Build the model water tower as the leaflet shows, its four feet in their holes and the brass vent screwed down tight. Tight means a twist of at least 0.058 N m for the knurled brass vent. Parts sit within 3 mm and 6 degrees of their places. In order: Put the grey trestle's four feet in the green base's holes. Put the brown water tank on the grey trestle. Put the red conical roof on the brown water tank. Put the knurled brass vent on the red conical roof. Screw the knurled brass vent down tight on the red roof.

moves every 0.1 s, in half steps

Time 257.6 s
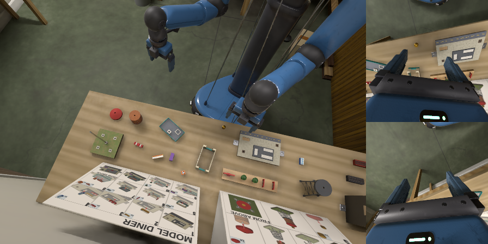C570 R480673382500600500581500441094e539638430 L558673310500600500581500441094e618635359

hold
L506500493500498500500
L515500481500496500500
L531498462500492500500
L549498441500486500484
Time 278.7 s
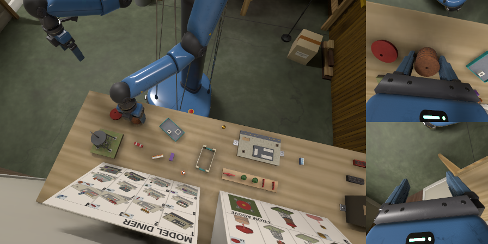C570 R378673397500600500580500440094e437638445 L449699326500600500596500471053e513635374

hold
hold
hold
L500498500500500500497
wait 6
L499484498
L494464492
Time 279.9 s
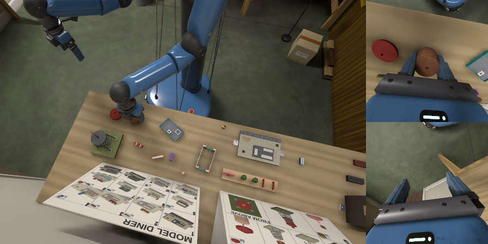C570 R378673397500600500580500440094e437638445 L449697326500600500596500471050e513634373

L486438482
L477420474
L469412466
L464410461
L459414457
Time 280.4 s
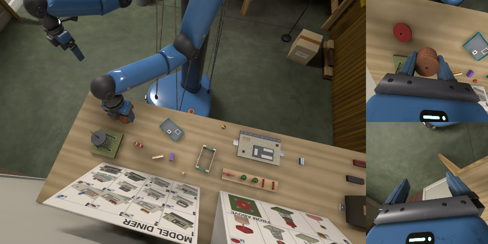C570 R378673397500600500580500440094e437638445 L442676318500600500596500471050e505630366

L455418455
L452422452
L446428448
L439442445
L437458446
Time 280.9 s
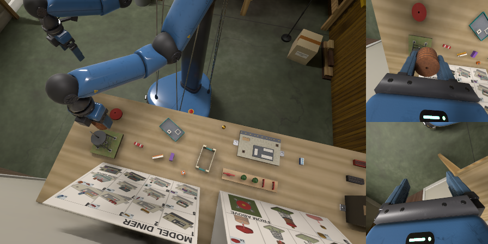C570 R378673397500600500580500440094e437638445 L427656304500600500596500471050e488616352

L448478457
L465492473
L484498488
L497500497
hold
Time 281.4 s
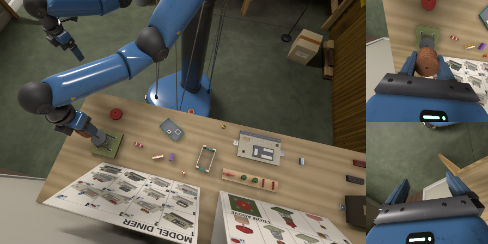C570 R378673397500600500580500440094e437638445 L419653297500600500596500471050e481606347

hold
hold
hold
hold
L500506500
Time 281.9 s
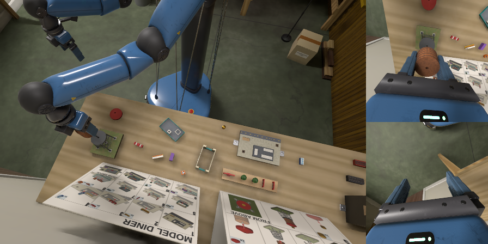C570 R378673397500600500580500440094e437638445 L419653297500600500596500471050e481606347

L500512500
L500516500
L500518500
L500526500
L500536500
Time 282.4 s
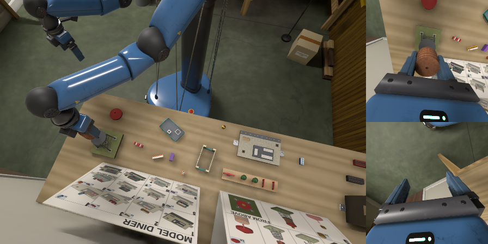C570 R378673397500600500580500440094e437638445 L419660297500600500596500471050e481607347

L502546500
L502550500
L500548500
L500542500
L500528502
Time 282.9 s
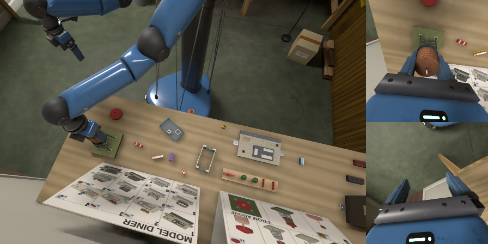C570 R378673397500600500580500440094e437638445 L419672297500600500596500471050e481607347

L500516502
hold
hold
hold
L500500500500500500518
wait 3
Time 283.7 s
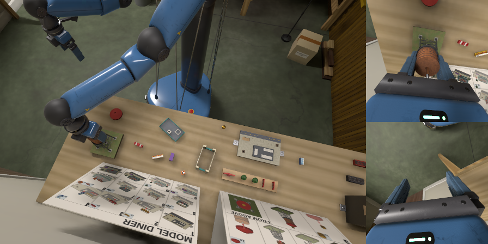C570 R378673397500600500580500440094e437638445 L419674297500600500596500471050e481607347

hold
hold
hold
hold
L505496515500500500506
L508494535
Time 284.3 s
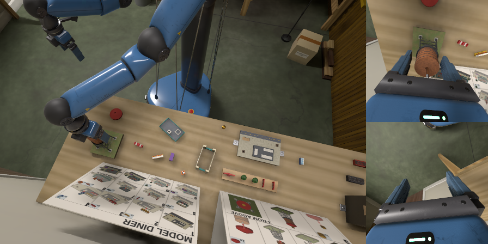C570 R378673397500600500580500440094e437638445 L419673299500600500596500471074e482608348

L514504563
L517518584
L518540590
L515558586502500500500
L510566578
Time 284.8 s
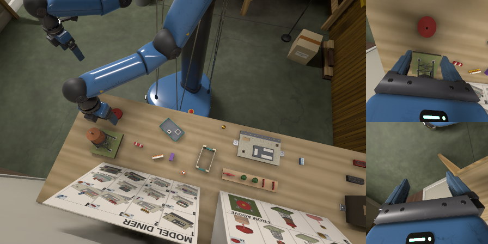C570 R378673397500600500580500440094e437638445 L424681320500600500596500471074e491622362

L506566569
L504550552
L504530536
L502512519
hold
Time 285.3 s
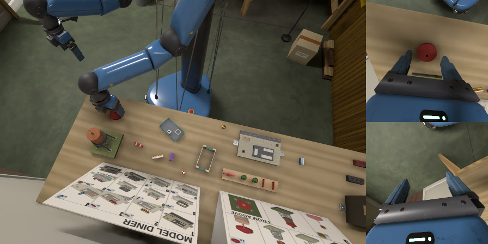C570 R378673397500600500580500440094e437638445 L425693332500600500596500471074e495627369

hold
L500500498500498500500
hold
hold
hold
L500504502
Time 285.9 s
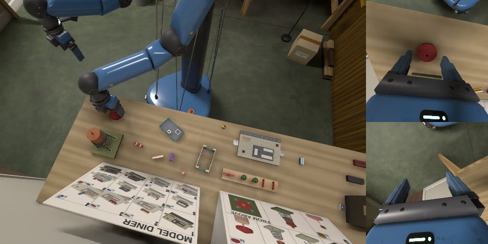C570 R378673397500600500580500440094e437638445 L425693332500600500596500472074e495627369

L500512500
L502524500500502500500
L502530500
L500524500
L498516500
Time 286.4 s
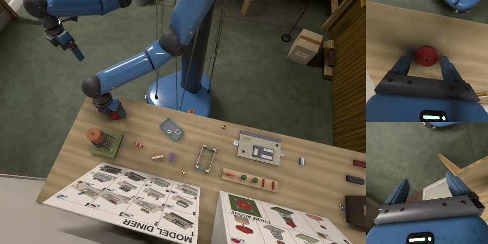C570 R378673397500600500580500440094e437638445 L425699332500600500596500471074e495626369

hold
hold
L502500500500500500479
hold
hold
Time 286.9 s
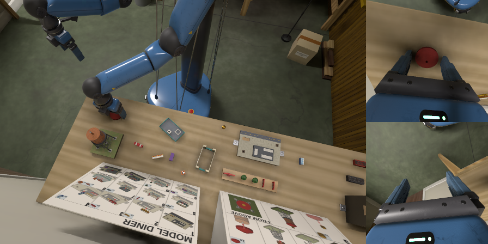C570 R378673397500600500580500440094e437638445 L425700332500600500596500471074e494626369

hold
hold
hold
hold
hold
L500484498500500500496
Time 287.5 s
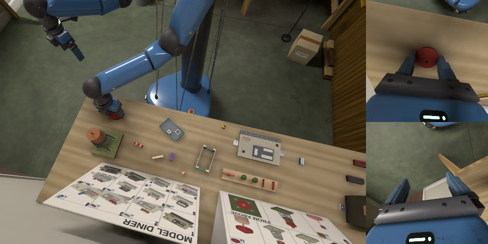C570 R378673397500600500580500440094e437638445 L425700332500600500596500471056e494626369

L501464494
L501438486
L502418476
L499408467
L499408461
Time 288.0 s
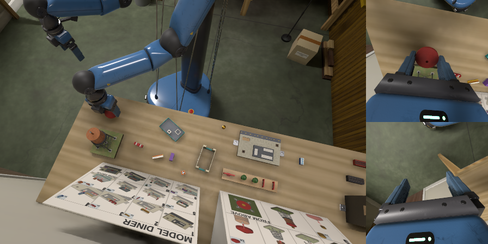C570 R378673397500600500580500440094e437638445 L425682327500600500596501471055e495626367

L498408454
L495412450
L493418443
L489426434
L485444425
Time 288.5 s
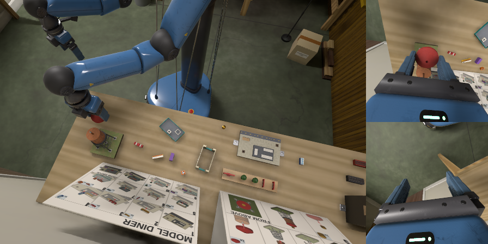C570 R378673397500600500580500440094e437638445 L423659312500600500596500471055e487617356

L481464422
L482486438
L487500460
L494502482
hold
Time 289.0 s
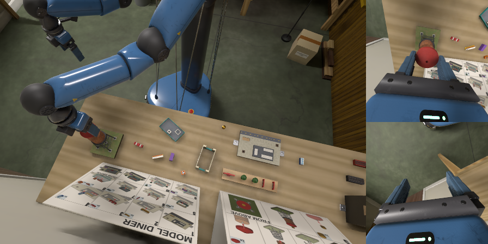C570 R378673397500600500580500440094e437638445 L419655298500600501596500471055e481607347

L500498500
L500500500
hold
hold
hold
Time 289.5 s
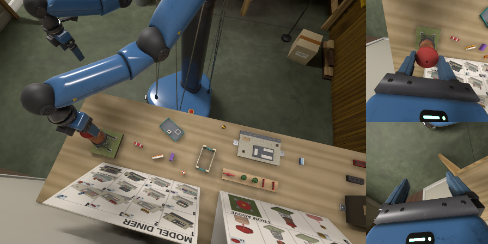C570 R378673397500600500580500440094e437638445 L419655298500600500596500471055e481607347

hold
L500506500
L500512498
L500516498
L500518500
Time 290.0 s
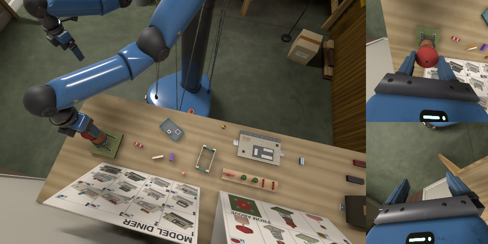C570 R378673397500600500580500440094e437638445 L419657297500600500596500471055e481607347

L500524500
L500528500
L500524502
L500514502
L500506500
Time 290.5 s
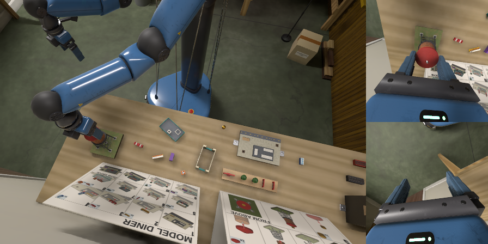C570 R378673397500600500580500440094e437638445 L419663297500600500596500471055e481607347

hold
hold
L502500500500500500518
hold
hold
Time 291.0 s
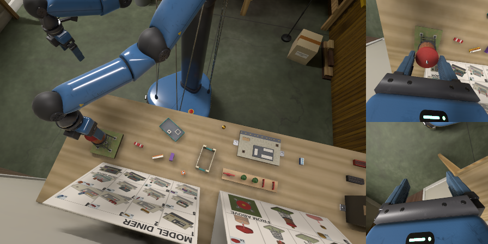C570 R378673397500600500580500440094e437638445 L419663297500600500596500471067e482607347

L500500500
hold
hold
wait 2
L504486509498500501500
L508472518495500503500
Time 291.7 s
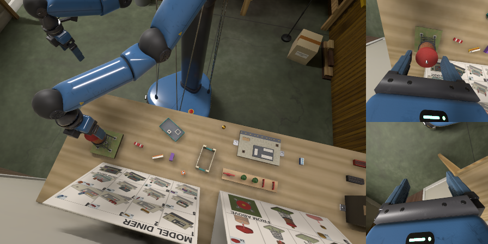C570 R378673397500600500580500440094e437638445 L420661299499600499596501471073e482608348

L527460525490500506500
L549454530486500509460
L573468523483500510460
L592488511484500509460
L600506501486500507464
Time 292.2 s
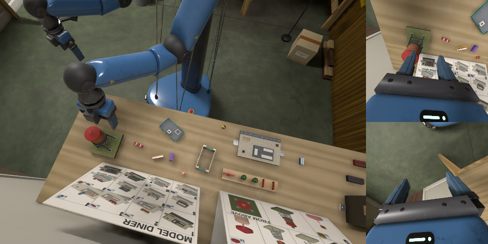C570 R378673397500600500580500440094e437638445 L437654304490598485595505471046e498624359

L601520497488500507500
L602528495491498504500
L598532494493498503500
L597534496
L598536500500500498500
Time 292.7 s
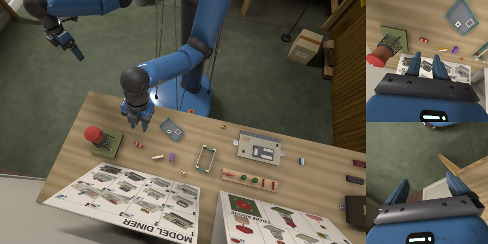C570 R378673397500600500580500440094e437638445 L465662302487597479595507471032e519635370

L598536500503500497500
L596538502505500495500
L598538504508500494500
L598538504510500494500
L597538508510500494500
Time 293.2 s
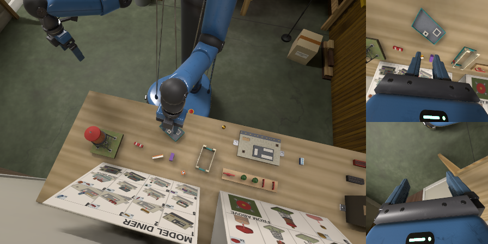C570 R378673397500600500580500440094e437638445 L492672303490599486596505471032e530638380

L596540510510500492500
L598538512510500492500
L598538512510500492500
L597538514510498492500
L597536516508498494500
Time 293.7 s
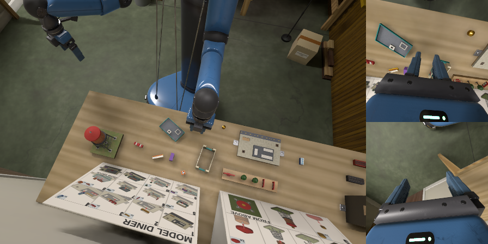C570 R378673397500600500580500440094e437638445 L519683307496600495596502472032e535639386

L596536518508500494500
L596536520505500495500
L593534522503500495500
L590532521503500497500
L572524517
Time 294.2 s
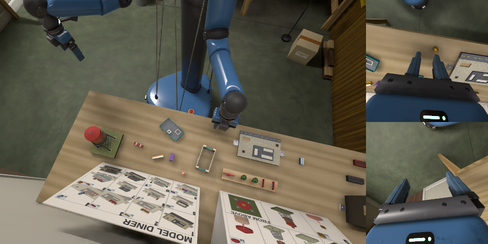C570 R378673397500600500580500440094e437638445 L545693312499600499596501472032e535639392

L547516511
L523508505
L508502502
L502500500500500498500
hold
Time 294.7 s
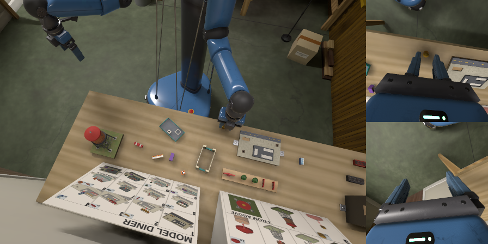C570 R378673397500600500580500440094e437638445 L549694314500600500596500472032e535639392

hold
L498504500
L498508501
L497516503500500498500
L497524503
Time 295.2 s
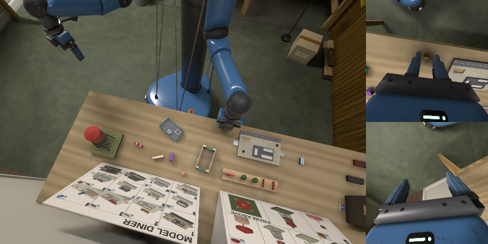C570 R378673397500600500580500440094e437638445 L549697314500600500596500472032e535639393

L500520502
L500512500
L500506500
hold
hold
L500500500500500500479
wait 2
